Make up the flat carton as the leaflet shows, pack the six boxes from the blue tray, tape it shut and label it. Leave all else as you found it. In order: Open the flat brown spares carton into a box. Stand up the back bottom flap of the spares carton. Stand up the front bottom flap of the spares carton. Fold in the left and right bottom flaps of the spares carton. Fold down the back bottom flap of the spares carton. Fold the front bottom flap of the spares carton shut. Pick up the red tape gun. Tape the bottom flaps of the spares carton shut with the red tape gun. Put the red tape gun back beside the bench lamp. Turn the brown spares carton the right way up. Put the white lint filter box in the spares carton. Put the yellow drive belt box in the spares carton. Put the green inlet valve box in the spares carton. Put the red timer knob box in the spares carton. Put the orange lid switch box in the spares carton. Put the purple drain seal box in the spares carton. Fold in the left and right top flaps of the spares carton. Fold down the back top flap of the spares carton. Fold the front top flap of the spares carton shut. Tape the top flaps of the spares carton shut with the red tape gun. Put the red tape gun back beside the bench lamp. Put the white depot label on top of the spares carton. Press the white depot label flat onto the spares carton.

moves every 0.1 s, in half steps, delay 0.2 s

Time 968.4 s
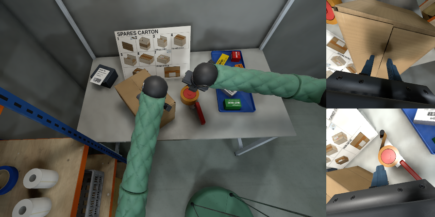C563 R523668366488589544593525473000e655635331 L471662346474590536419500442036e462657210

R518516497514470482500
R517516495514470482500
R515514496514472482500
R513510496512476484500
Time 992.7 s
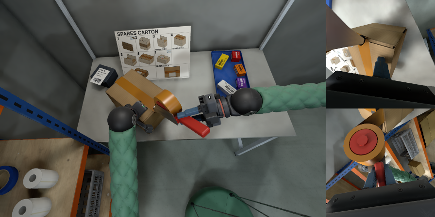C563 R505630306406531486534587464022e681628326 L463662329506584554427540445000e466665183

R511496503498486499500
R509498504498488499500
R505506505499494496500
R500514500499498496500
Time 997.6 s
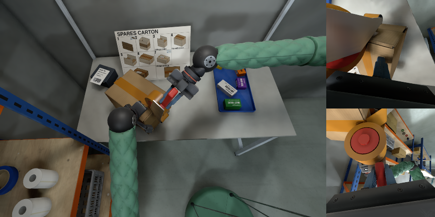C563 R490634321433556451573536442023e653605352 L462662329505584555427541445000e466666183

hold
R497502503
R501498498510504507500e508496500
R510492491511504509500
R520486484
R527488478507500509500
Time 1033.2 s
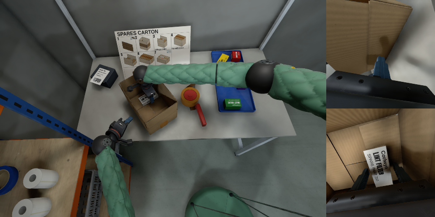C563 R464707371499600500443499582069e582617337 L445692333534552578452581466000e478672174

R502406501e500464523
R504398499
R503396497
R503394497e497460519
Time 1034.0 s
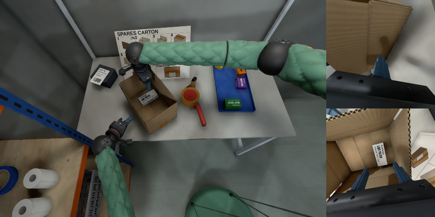C563 R464670371499600501443499582069e589604348 L445692333534552578452581466000e478671174

R573462540500496500500
R590486547498494501500
R593496549498494501500e564494515
R593500551499494498500
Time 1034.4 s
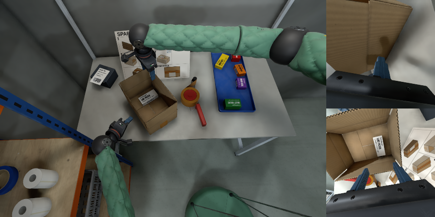C563 R473655376499600501442499581069e599598354 L445692333534552578452581466000e478672174

R589498552499494498500
R591502549500494500500
R593506549500494500500e564494507
R592512547500492500500
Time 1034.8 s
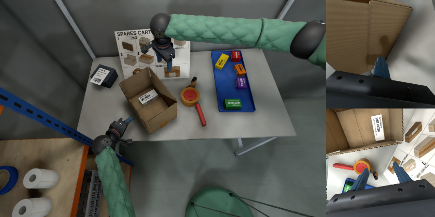C563 R493655388499600500438499578069e616597357 L445692333534552578452581466000e478671174

R590516547500492500500
R588522546500492500500
R588524546500490500500e548498499
R586522547500490500500
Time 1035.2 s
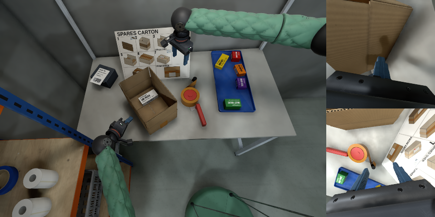C563 R512658399499600500434499575069e633596358 L445692333534552578452581466000e478671174

R588522548500492500500
R585522545500492500500
R590524547500492500500e536496496
R588522546500492500500
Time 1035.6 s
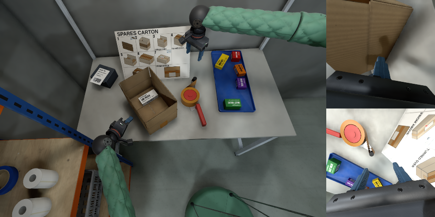C563 R533664411499600500428499570069e650595357 L445692333534553578452581466000e478672174

R588520548502490499500
R583522545502490499500
R588526546500492500500e521500494
R583528543500492500500
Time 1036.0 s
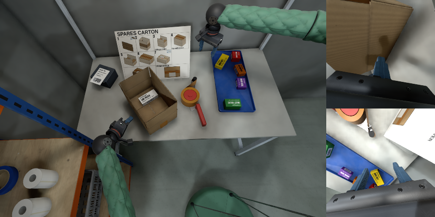C563 R550669421499600500424499565069e658594356 L445692333534553578452581466000e478672174

R583532545502490499500
R573546538502490499500
R563560532500492500500
R551562525499494498500e479522498
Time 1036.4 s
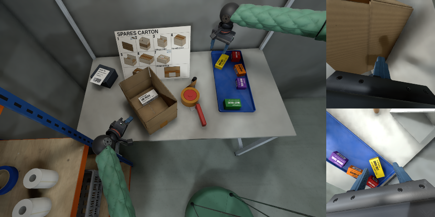C563 R569676431499600500420499560069e666593354 L445692333534553578452581466000e478671174

R538556518502494499500
R526540511502496499500
R521526507500498500500
R509506502
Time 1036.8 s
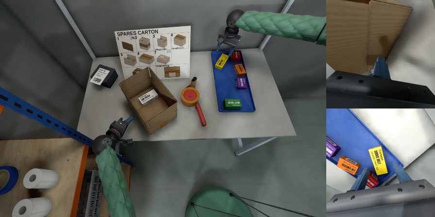C563 R580690438499600500417499555069e667597352 L445692333534553578452581466000e478672174

R504500499
hold
hold
hold
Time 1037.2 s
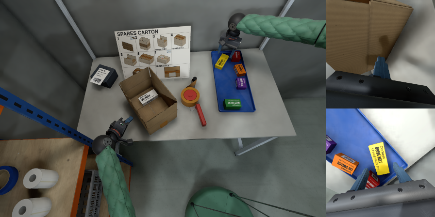C563 R583694439499600500416499554069e667598351 L445692333534553578452581466000e478672174

hold
R499494496
R496494495
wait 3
R499522496
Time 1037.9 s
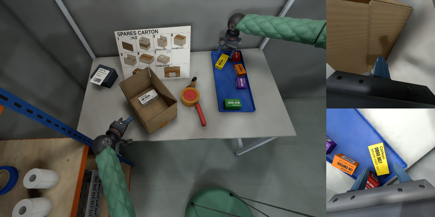C563 R583694439499600500416499554069e666598351 L445692333534553578452581466000e478672174

R499550496
R498564494e452532499
R498558494
R499532496
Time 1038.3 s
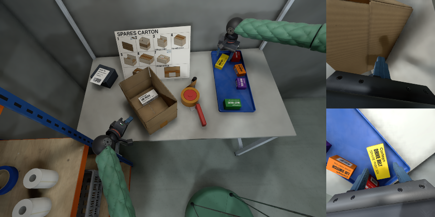C563 R583701439499600499416499554069e664601351 L445692333534553578452581466000e478672174

hold
R499494496
hold
R499496496502500499496
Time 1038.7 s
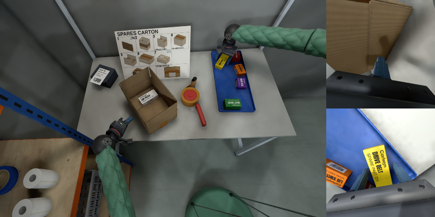C563 R583708439499600500416499554069e661604350 L445692333534553578452581466000e478672174

hold
R499496498500500500496
hold
R499494498500500500496
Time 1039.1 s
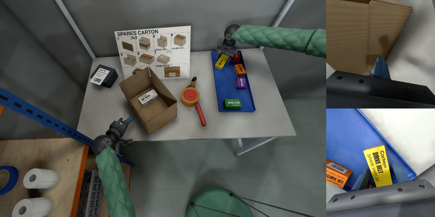C563 R583708438499600500416499554061e661604350 L445692333534553578452581466000e478672174

hold
R499496496500500500496
hold
R499496496500500500496
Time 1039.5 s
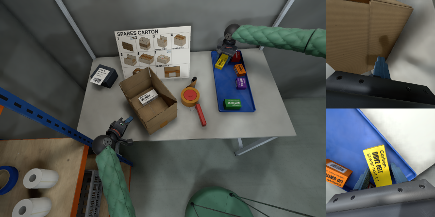C563 R583708439499600500416499554053e661604350 L445692333534553578452581466000e478672174

hold
R499494498500500500496
hold
R499496498502500499496
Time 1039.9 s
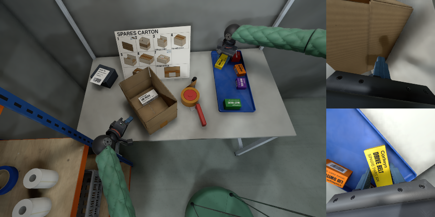C563 R583708438499600500416499554048e661604350 L445692333534553578452581466000e478672174

hold
hold
R501476496
R499452496
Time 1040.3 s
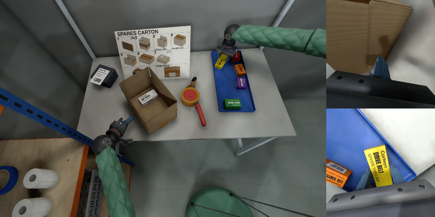C563 R583708439499600500416499554047e661604350 L445692333534553578452581466000e478672174

R494422493
R486402485500502500500e508466512
R472398473498506501500
R462404461498508501500
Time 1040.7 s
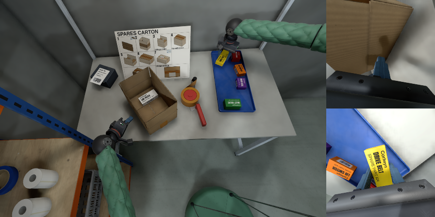C563 R582697438499600501416499554047e665601351 L445692333534553578452581466000e478672174

R449416452500508500500
R444428447500508500500e485486513
R433444438498508501500
R427454431498508501500
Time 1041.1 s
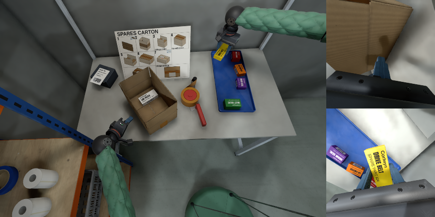C563 R571676428499600501420499560047e670593353 L445692333534553578452581466000e478671174

R423464426499508498500
R428464427499510498500e460506511
R426464427500510500500
R426466429501508502500
